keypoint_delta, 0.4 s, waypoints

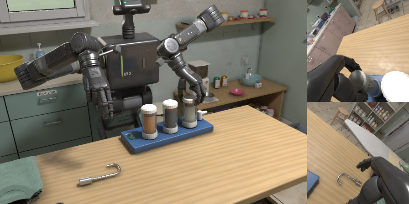R -176 375 856, 0 100 0, 41 0 -91, 90, tips 15 -6 125, 24 99 126, 7 99 126, -10 40 66, -21 39 60. L 131 433 1034, 0 100 0, -87 0 49, 50, tips 14 -11 124, 25 -75 126, 6 -77 125, -10 -43 56, -22 -41 51. Camera 576, -1 39 92, 100 3 0

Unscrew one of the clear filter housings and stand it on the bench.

R500500500502500497498499505t500500500i500500500m500500500r500500500l500500500 L501496501506499480492500524t501478496i498513498m500512497r500500500l500500500
